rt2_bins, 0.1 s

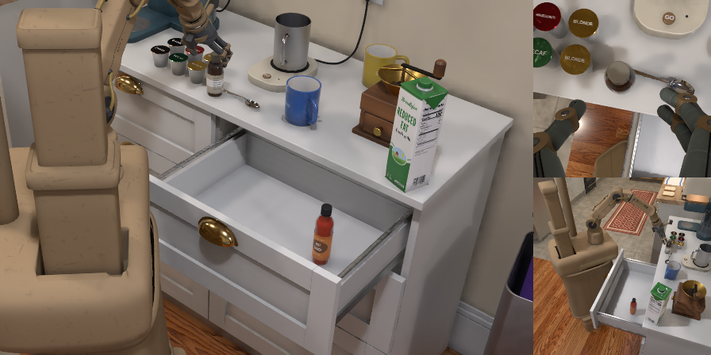R 456 -245 920, 44 -28 -85, -53 -85 0, 67, tips 0 -41 122, 10 41 123, -10 40 123. Camera -1171 -133 1738, 81 -13 -58, -12 -99 5

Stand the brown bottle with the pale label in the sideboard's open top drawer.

0 134 125 117 128 128 128 94 128 128 128 128 128 128 128 128 128
